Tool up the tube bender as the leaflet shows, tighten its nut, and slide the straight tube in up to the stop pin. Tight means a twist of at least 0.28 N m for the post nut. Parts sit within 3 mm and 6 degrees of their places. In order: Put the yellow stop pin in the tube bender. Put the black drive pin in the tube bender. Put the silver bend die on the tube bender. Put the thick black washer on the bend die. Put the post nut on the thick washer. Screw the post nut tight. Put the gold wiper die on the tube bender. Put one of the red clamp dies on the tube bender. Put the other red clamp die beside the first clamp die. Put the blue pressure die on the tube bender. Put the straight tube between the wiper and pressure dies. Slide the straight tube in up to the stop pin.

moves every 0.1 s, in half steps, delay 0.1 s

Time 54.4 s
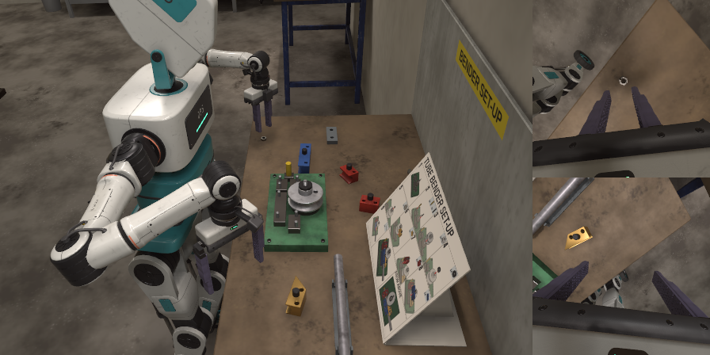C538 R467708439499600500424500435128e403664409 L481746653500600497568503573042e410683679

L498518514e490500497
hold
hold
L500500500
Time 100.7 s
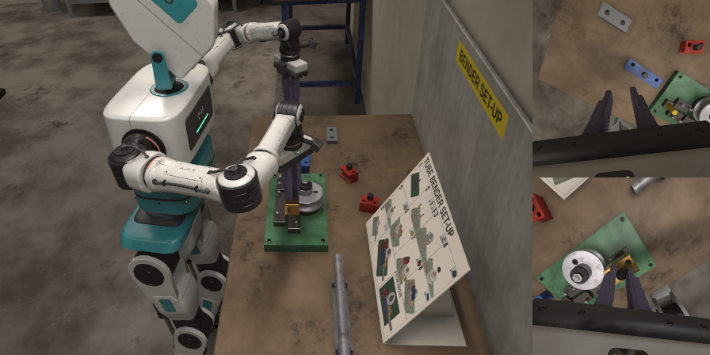C538 R501721522500600499430499429019e476659451 L508711625497600501558502418035e455664679

R501514502
R501518502
R501520502
R500522503501500502500
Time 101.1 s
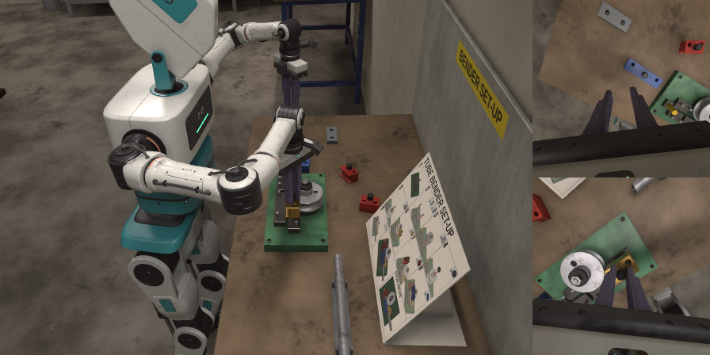C538 R501725522500600499430499429019e476661451 L508711625497600501558502418035e455664679

R500524503
R500522500
R499520498
R497520502
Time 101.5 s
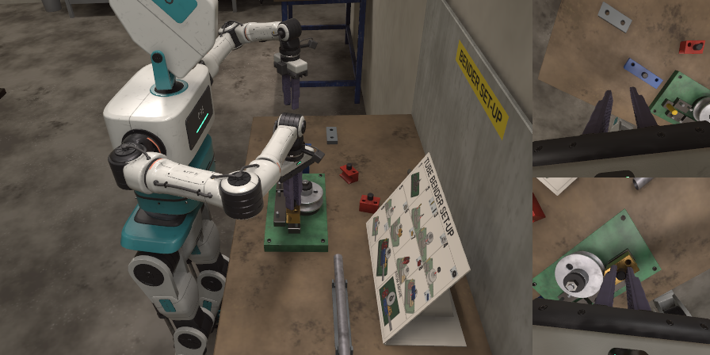C538 R501730522499600499430499429019e476664451 L508711625497600501558502418035e455664679

R497512502
hold
hold
hold
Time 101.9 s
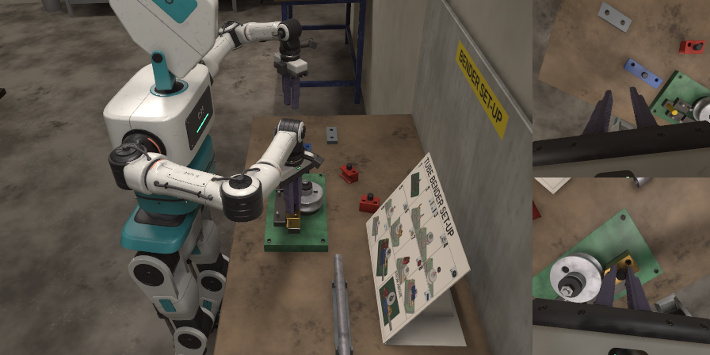C538 R501734522499600499430499429019e476666451 L508711625497600501558502418035e455664679

R497500502503500500515 L511504485500498500507
R498496504503500500512 L524508468500492500500e534480486
R498480504501500502500 L540516446500486500500
R495458503 L555522429502482499500
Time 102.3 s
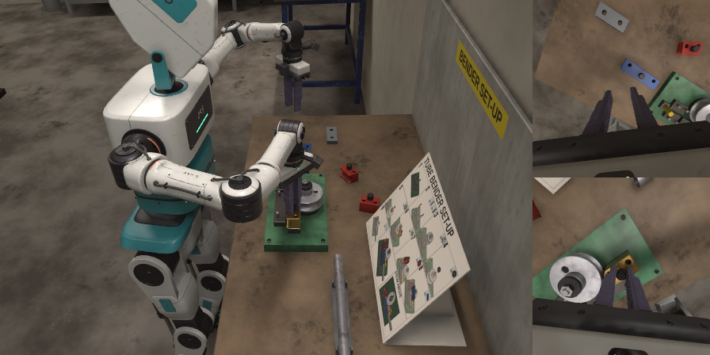C538 R501735522500600500430500429019e476666451 L511712621497600501560503420043e459662677

R491444487500502500500 L564528417500478500500
R487434468500504500500 L568528409499478498500
R474448433501506502500 L567528405499478498500
R462470402501508502500 L568528402499476498500
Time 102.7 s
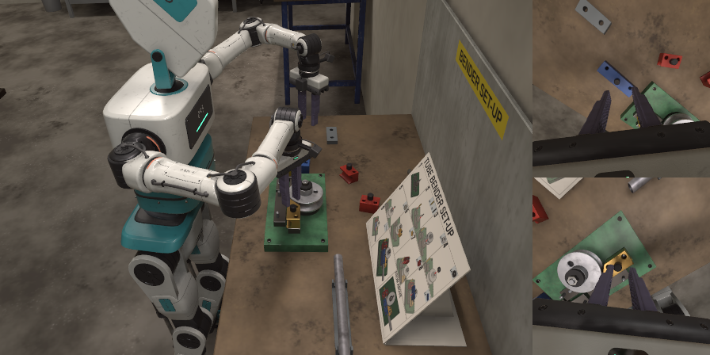C538 R499723520500600500429500430031e474660448 L524717604496600501571503430042e478658666

R454484385498508501500e421494404 L569530401499476498500
R455484382498506501500e410494409 L570530403499476498500
R453484386498506501500e402498418 L572530404499476498500
R452484389500506503500 L572530401500476497500e556504396
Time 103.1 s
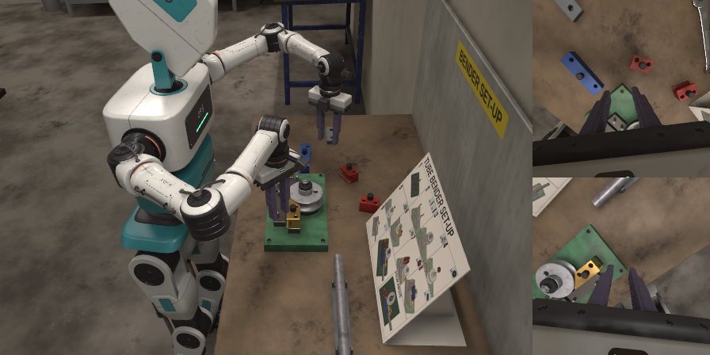C538 R490717497500600500425500434031e457658428 L539724584496600500583504444042e495657647

R455484392500506503500 L573528403500478497500e548504389
R457484393498508501500 L574524408498478497500
R460484393498508501500 L566526411498478497500
R462480392498506501500 L560528412499478496500
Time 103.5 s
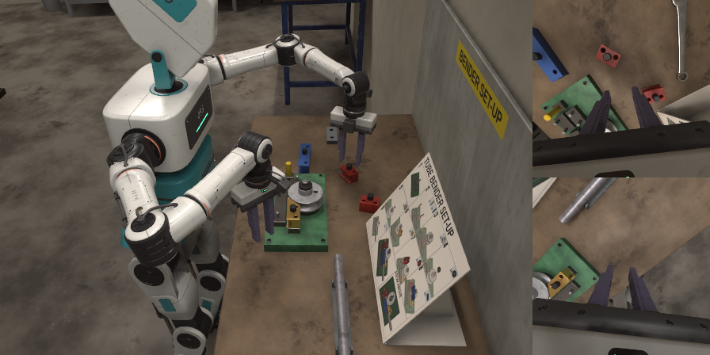C538 R481714473500600501422501438031e434660414 L555730563496600500591504459042e506659623

R460480393498506501500 L553526423500482497500
R459482402498506501500 L543524440499486498500
R464486420498506501500 L529524465498490497500
R472490437 L514524485
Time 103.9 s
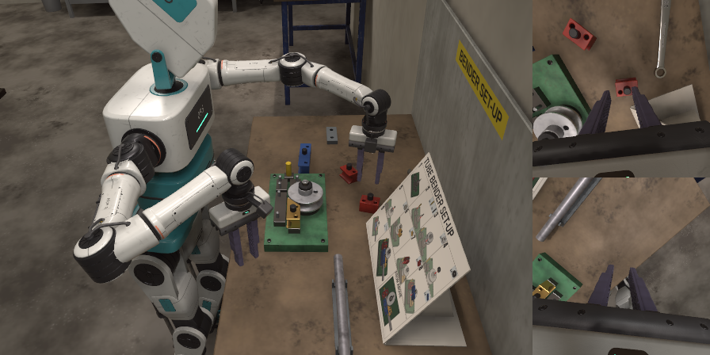C538 R472709450500600501419501441031e411663409 L566735547496600500596504473042e508664598

R482494454497502502500 L508514497
R489496471498502501500
R494498485 L500500500500500500500
R498500494 L500500500
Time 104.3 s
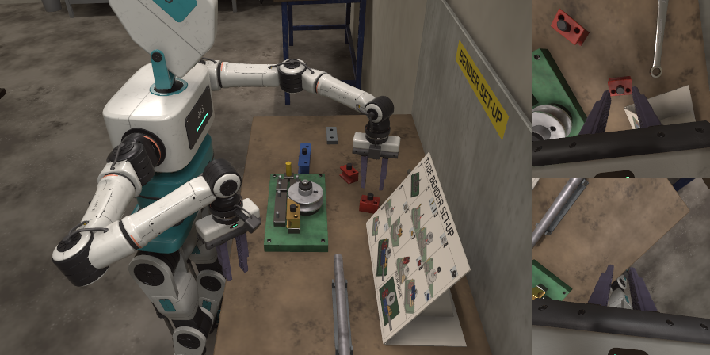C538 R467708440500600500418500443031e403665409 L568739545497600499597502474042e508666594

hold
hold
L497516500
L496530501
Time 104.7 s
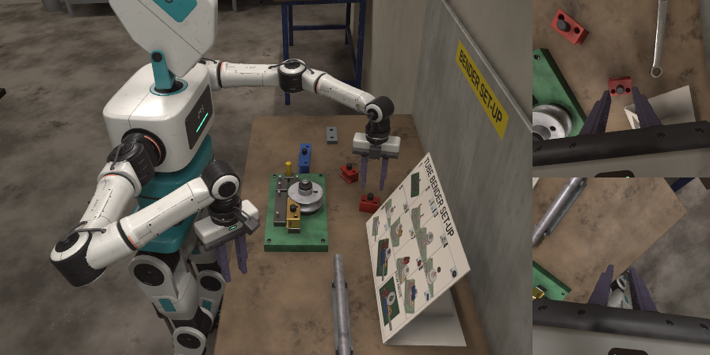C538 R467708439500600500418500443031e402665409 L568739545497600499597503474042e508666594

L497540500
L499540498
L500534497
L502524499
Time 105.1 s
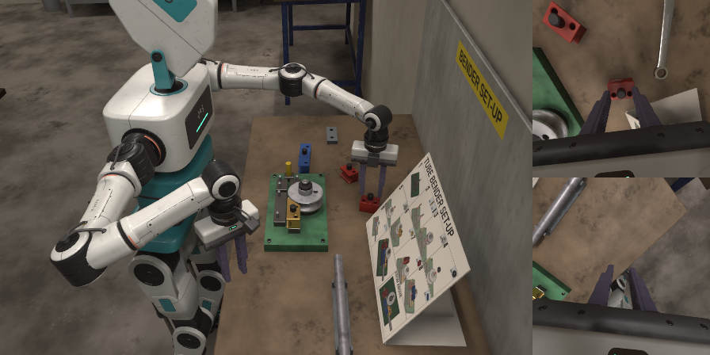C538 R467708439500600500418500443031e402665409 L568746545497600499597503474042e508670594

hold
hold
L502500499500500500460
L502500499500500500460
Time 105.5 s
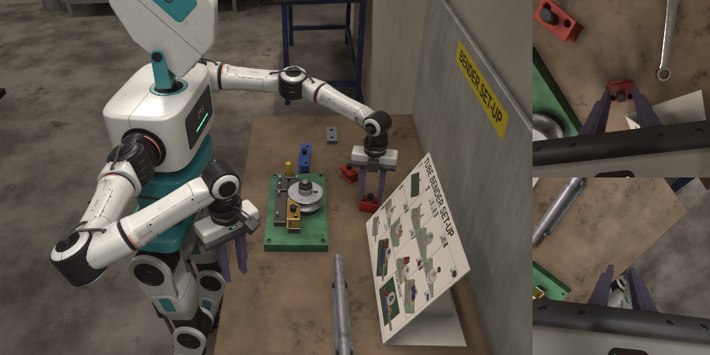C538 R467708439500600500418500443031e402665409 L568750545497600499597503474042e507671593

L500500500500500500460
hold
hold
L500500500500500500479
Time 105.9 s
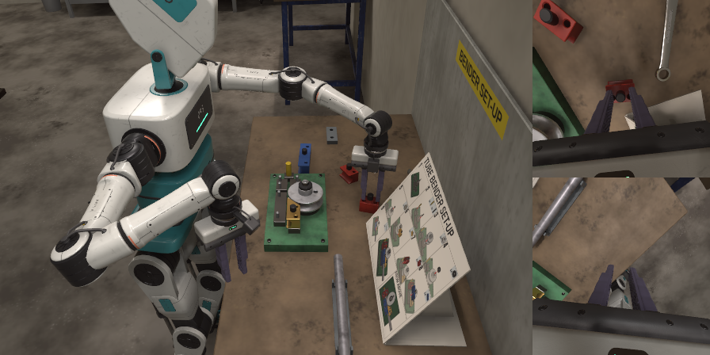C538 R467708439500600500418500443031e402665409 L568750545497600499597503474021e507671593

L500498500
L502486499
L503470498
L500454497
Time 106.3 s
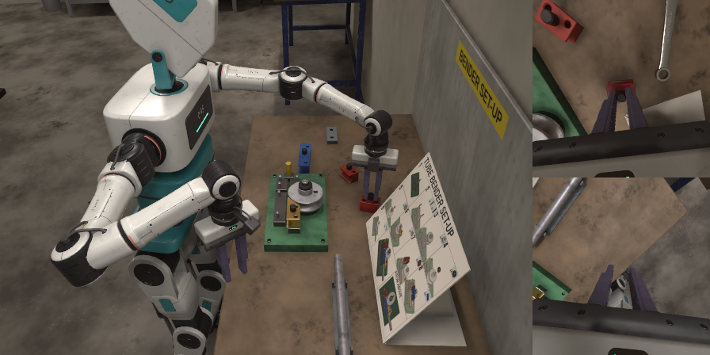C538 R467708439500600500418500443031e402665409 L568748545497600499597503474018e507671593

L497446500
L498456501
L500472500
L500486500
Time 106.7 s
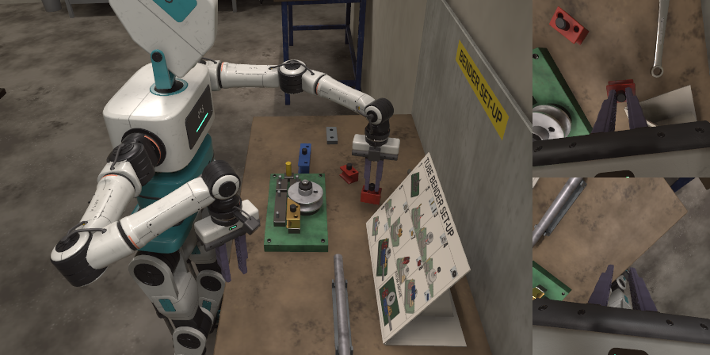C538 R467708439500600500418500443031e402665409 L568739545497600499597503474018e508666594

hold
hold
hold
L497480500500508500500
L492460499500518500500
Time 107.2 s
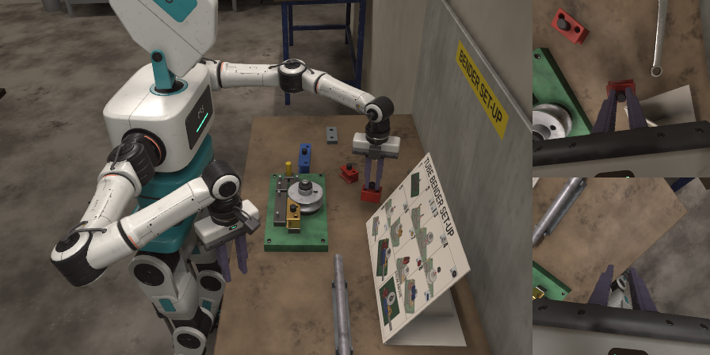C538 R467708439500600500418500443031e402665409 L568738545497600499597503474018e508666594

L476436505499532498500
L458424513500544500500
L432434522500548500500
L411452524498548501500
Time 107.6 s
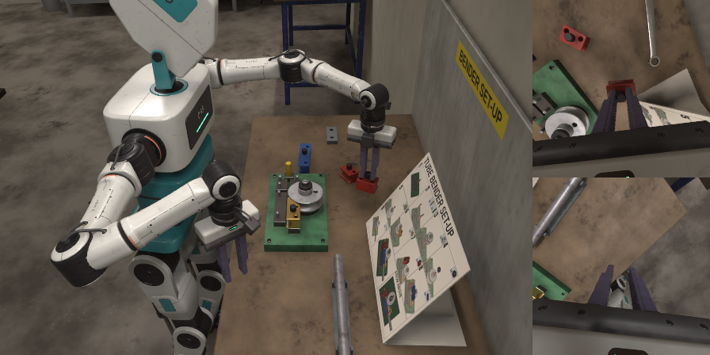C538 R467708439500600500418500443031e402665409 L563727545498600500588502453018e508659601

L401462530500548503500
L396464533502548503500e483474576
L395462531501548502500e480476571
L395460529500550503500e478478562
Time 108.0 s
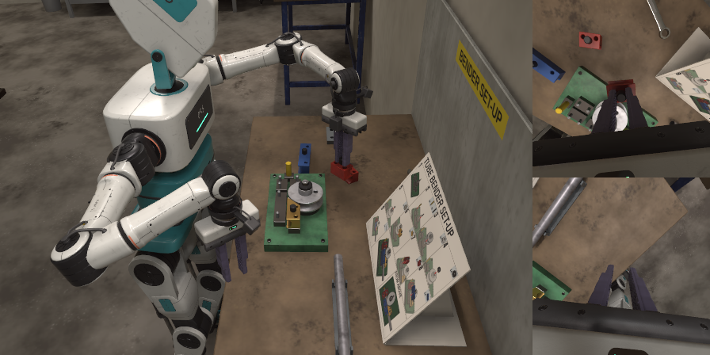C538 R467708439500600500418500443031e402665409 L542718550498600501565502424018e505653620

L392462528500550503500
L389464530501550502500
L391470529501548502500
L398478529502546503500
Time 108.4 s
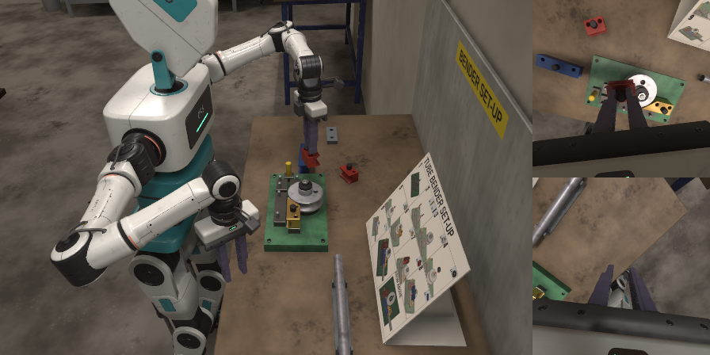C538 R467708439500600500418500443031e402665409 L517710556499600501533501406018e501649634

L419510524502538503500
L443544516501526502500
L467560509500514503500e499524513
L485560503500506503500e502524506
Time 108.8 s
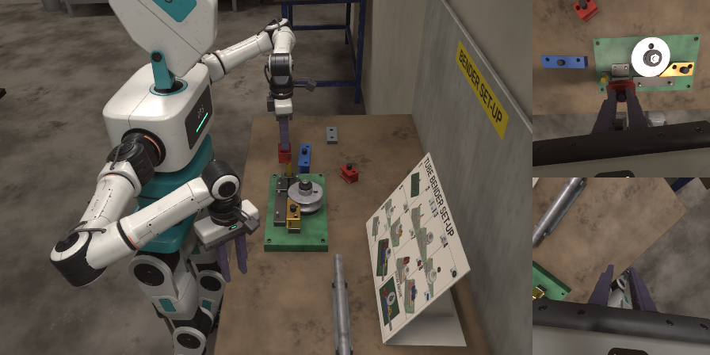C538 R467708439500600500418500443031e402665409 L498713562500600502505502400018e498651640

L493548500e504522499
L498530497e505516497
L500512497e502504499
hold
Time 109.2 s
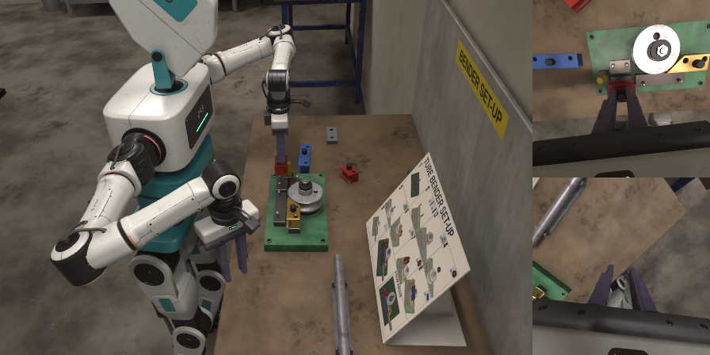C538 R467708439500600500418500443031e402664409 L496724562498600502502502400018e499656640

hold
hold
L498508501
L498518501
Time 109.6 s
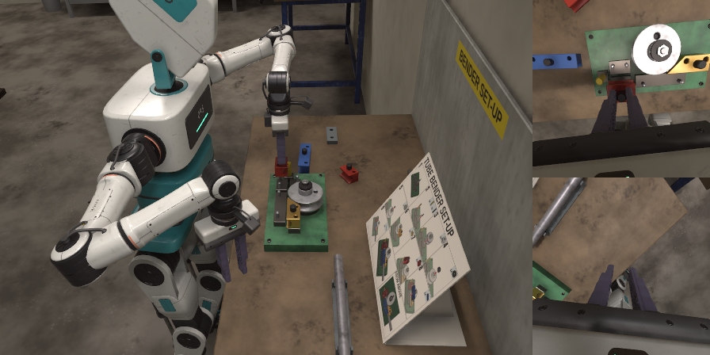C538 R467708439500600500418500443031e402665409 L497725562499600502503502400018e499656640

L498522501
L501520502
L498522501
L499524498
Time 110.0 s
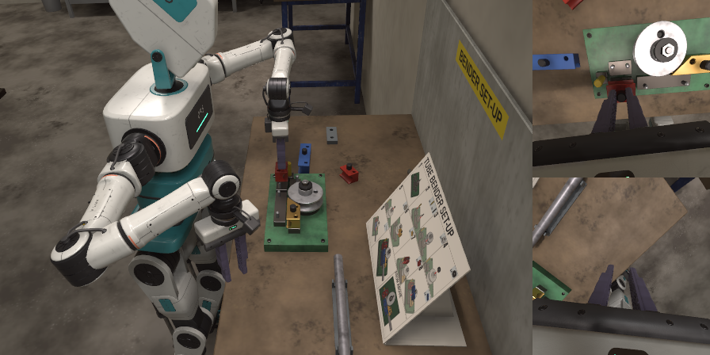C538 R467708439500600500418500443031e402665409 L496730562498600502503502400018e499658641

L500524497
L502520499
L500516500
L500510500
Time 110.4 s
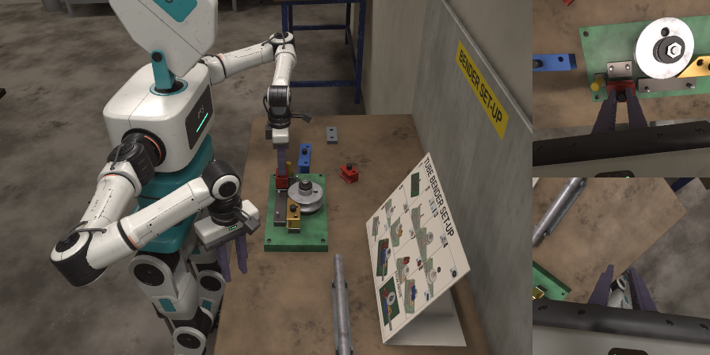C538 R467708439500600500418500443031e402665409 L497736562498600502503502400018e500661640

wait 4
L500500500500500500514
L500500500500500500512
hold
hold
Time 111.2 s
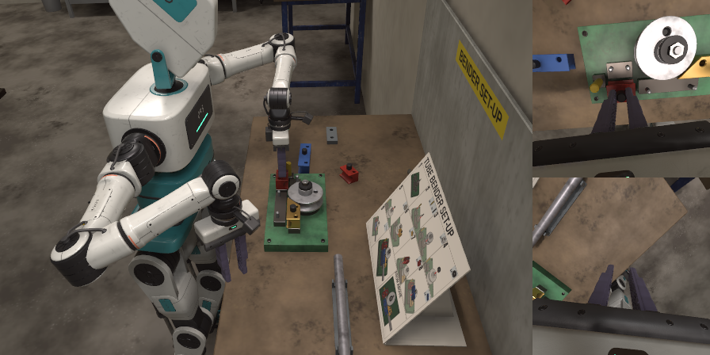C538 R467708439500600500418500443031e402665409 L497737562498600502503502400018e500662640

hold
hold
L500498500
L499482498
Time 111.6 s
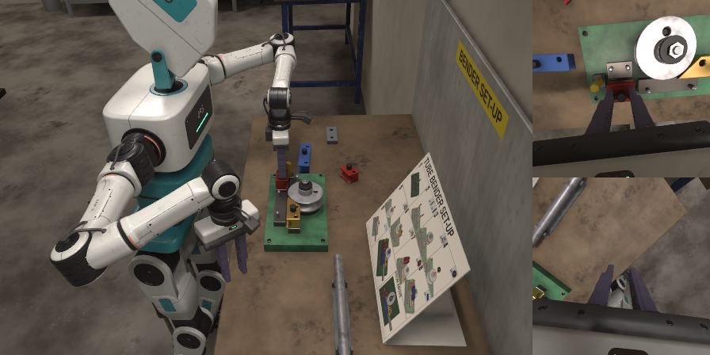C538 R467708439500600500418500443031e402665409 L497737562498600502503502400030e500662640

L502464499500498500512
L513448505500486500500
L532446514500472500500
L562474524500462500500
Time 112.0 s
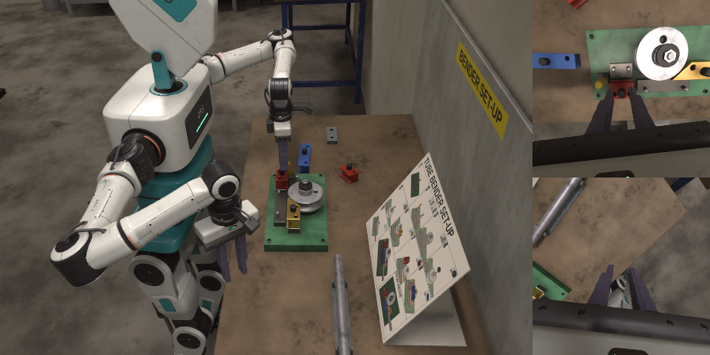C538 R467708439500600500418500443031e402665409 L499728562499600502510502401034e499659641

L591504533500458500500e488502521
L605520540501458502500e492506516
L606520542500458500500
L606518542502456499500
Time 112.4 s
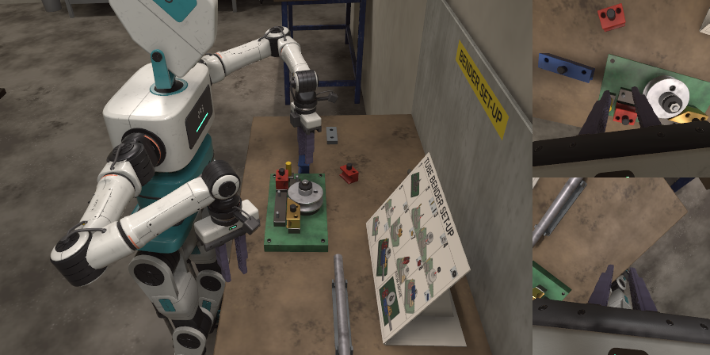C538 R467708439500600500418500443031e402665409 L520729570497600501540503409042e497658645

L606516542500458497500
L602516540500460497500
L596516537500462497500
L581516530502468499500
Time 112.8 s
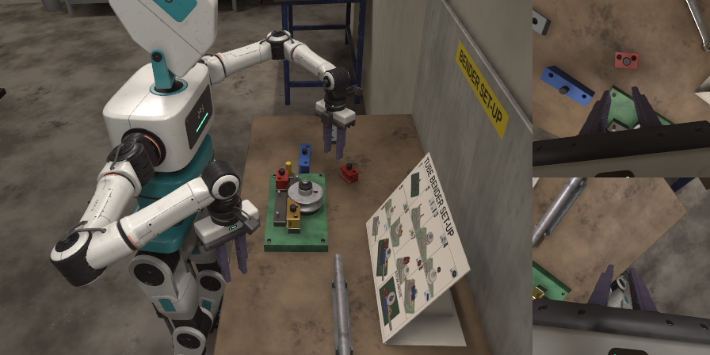C538 R467708439500600500418500443031e402664409 L543732580496600501567503426042e498661644

L565518525502476499500
L539522514500486497500
L518524504500494497500
L504516499
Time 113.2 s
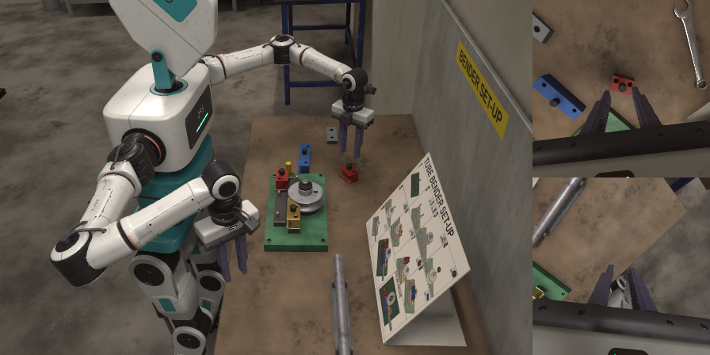C538 R467708439500600500418500443031e402664409 L556736585496600500578503438042e500663640

hold
hold
hold
L499516498
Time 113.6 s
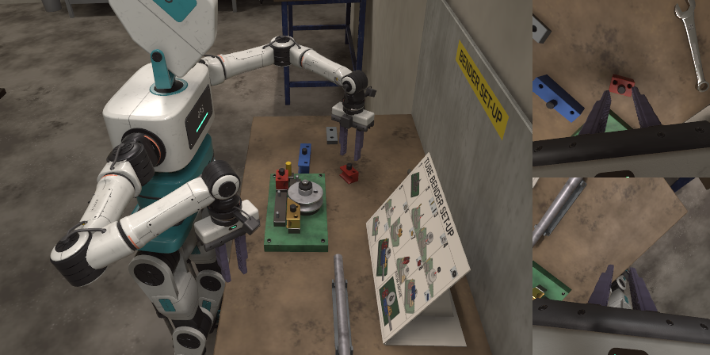C538 R467708439500600500418500443031e402664409 L556738584497600501578503438042e500664639

L499534496
L499544496
L500544497
L500536497e502508496
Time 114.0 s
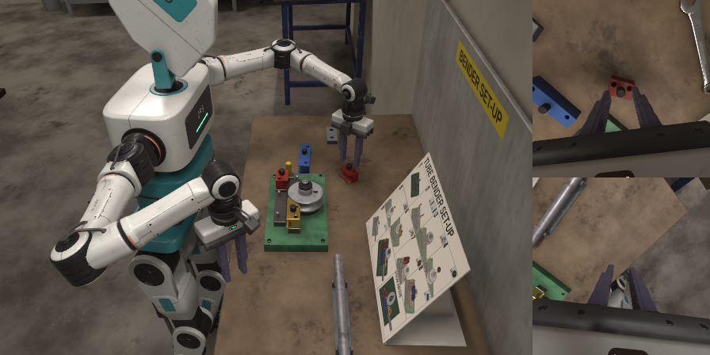C538 R467708439500600500418500443031e402664409 L556745584497600501578503438042e501667639

L499526498
L499512498499500498500
L500504500
hold
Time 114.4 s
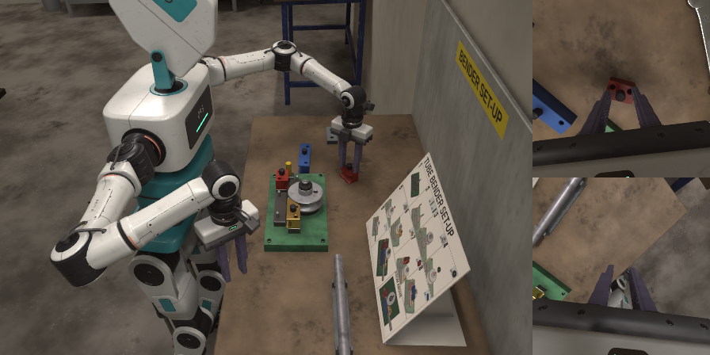C538 R467708439500600500418500443031e402665409 L555750583497600500578502438042e501669638

L500498500500500500460
L500500500500500500460
L500500500500500500460
hold
L500500500500500500477
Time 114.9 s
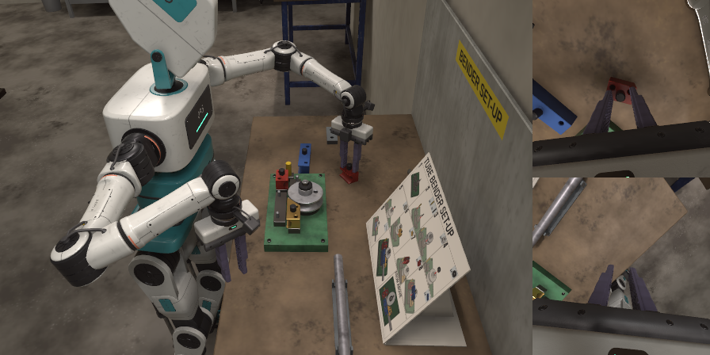C538 R467708439500600500418500443031e402665409 L556750584497600500578502438024e501669638

hold
L502498499
L500486500
L500472500
L500456500
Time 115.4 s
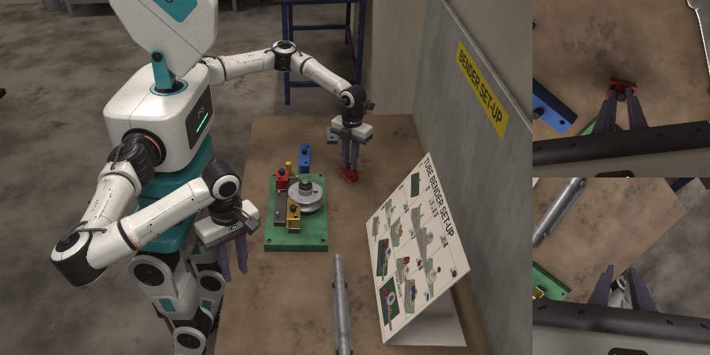C538 R467708439500600500418500443031e402665409 L556748584497600500578503438018e501668639

L501448502
L501456502
L500470500
L499484498
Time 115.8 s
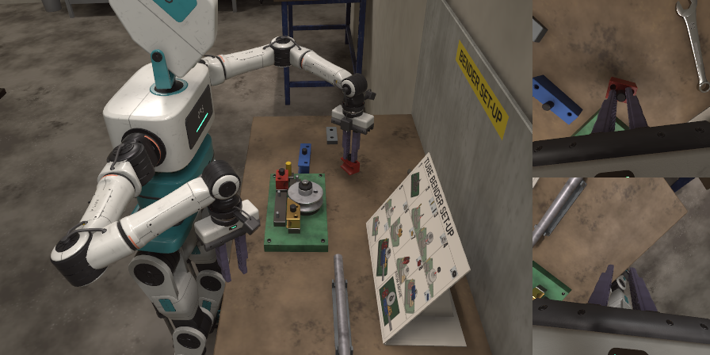C538 R467708439500600500418500443031e402665409 L556740584497600500578502438018e500665639

hold
hold
hold
L497478495500504500500
L489460488500510500500
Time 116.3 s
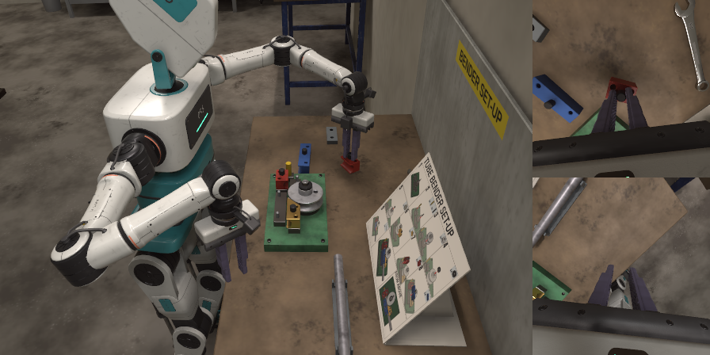C538 R467708439500600500418500443031e402665409 L556739584497600500578502438018e500664639

L472452464500518500500
L451454439500524500500
L432458423500526500500
L418464423500528500500
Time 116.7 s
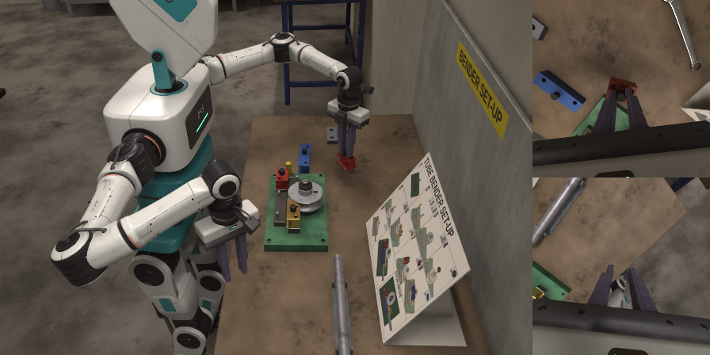C538 R467708439500600500418500443031e402665409 L549730576497600501570502428018e501660638

L404466438500530500500e501480492
L395466457498530501500e496474501
L392466479500528503500
L394470497500524503500
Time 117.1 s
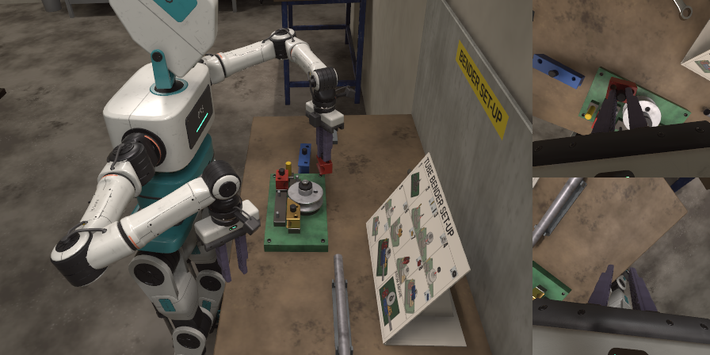C538 R467708439500600500418500443031e402665409 L529723562498600501552502415018e501656636

L415488502501520502500
L440506502501514502500
L466520500500508503500
L487522499
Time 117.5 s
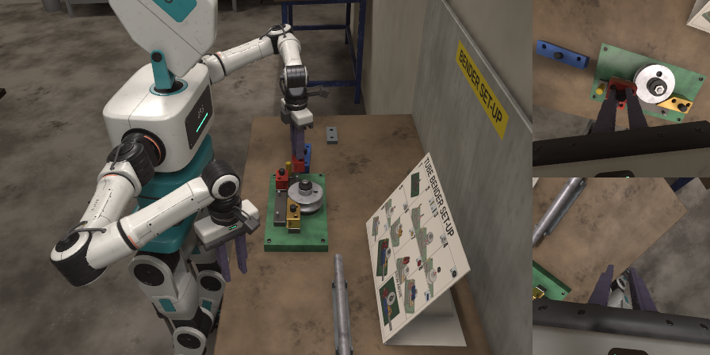C538 R467708439500600500418500443031e402665409 L509720561498600502538503408018e500654639

L497512500
hold
L500496500
hold
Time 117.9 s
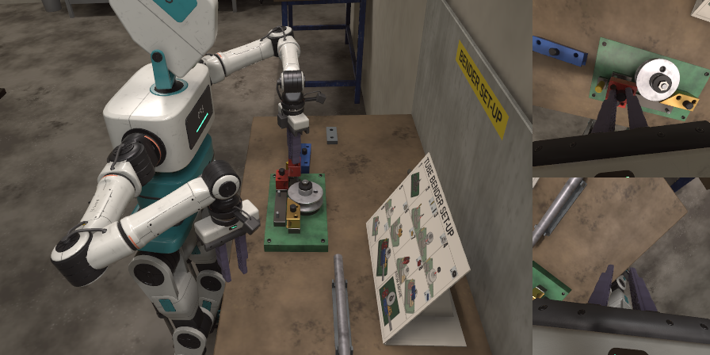C538 R467708439500600500418500443031e403665409 L507724561497600502537503407018e500656639

L500498500
L500508503
L500518503502500499500
L500522503
L499524498
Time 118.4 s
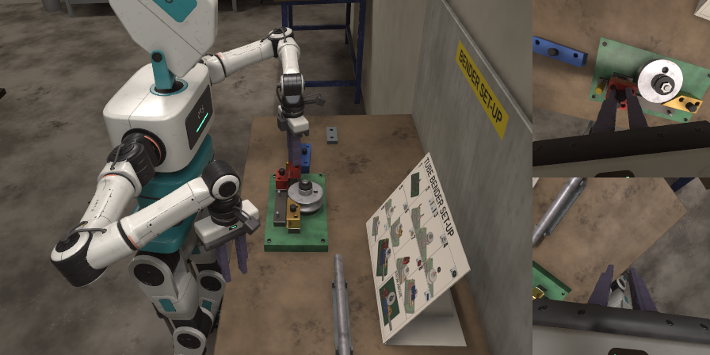C538 R467708439500600500418500443031e402665409 L508727562498600502537503407018e500657639

L499526498
L499526498
L497524500
L500524500
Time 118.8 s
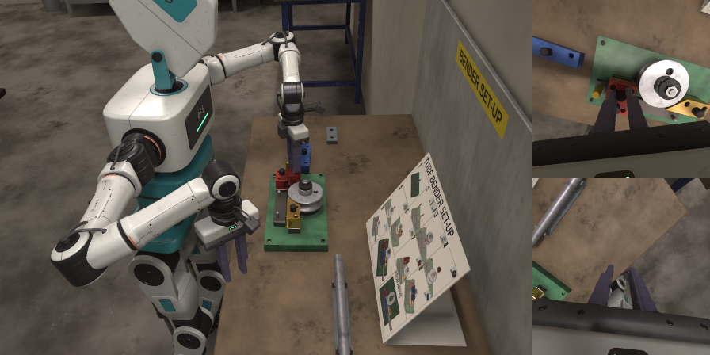C538 R467708439500600500418500443031e402665409 L507733561498600502537503407018e500660639

L500518500e500502500
L497512500
L497504500
hold
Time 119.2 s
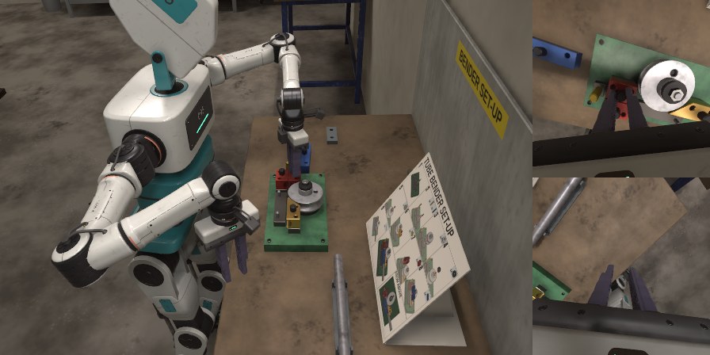C538 R467708439500600500418500443031e403665409 L507737561498600502537503407018e500662639

hold
L497504500500500500514
L497504500500500500512
hold
hold
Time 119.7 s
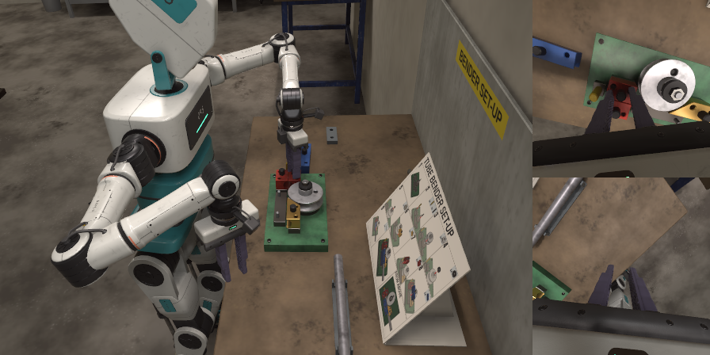C538 R467708439500600500418500443031e403665409 L507738561498600502537502407032e500662639

L501496502
L500480500
L501462502500500500512
L506446518
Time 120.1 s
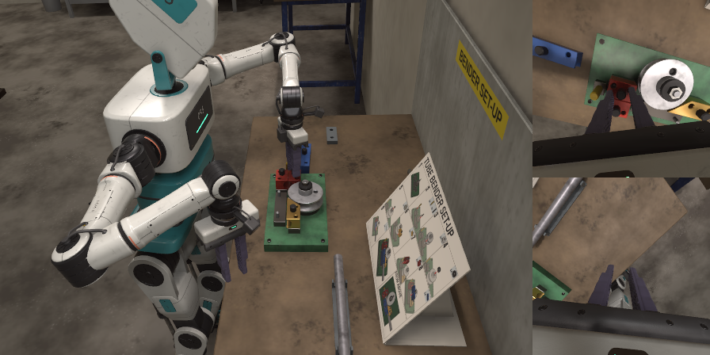C538 R467708439500600500418500443031e403665409 L507735561498600502537503407030e500661639

L512442541
L519470575
L526502605
L527516616e431512589
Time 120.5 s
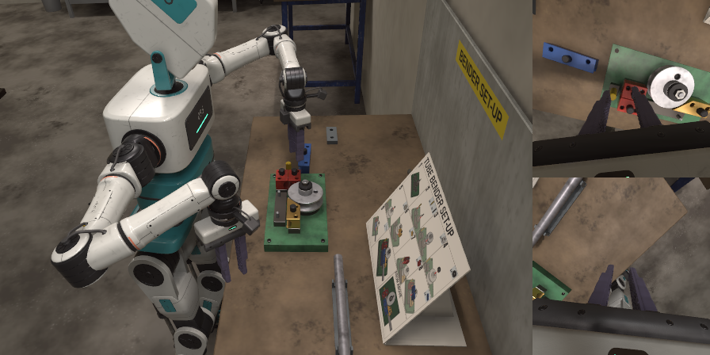C538 R467708439500600500418500443031e403665409 L510726573498600502537502407042e495658648

L526514615
L527512609
L523516601
L517528579
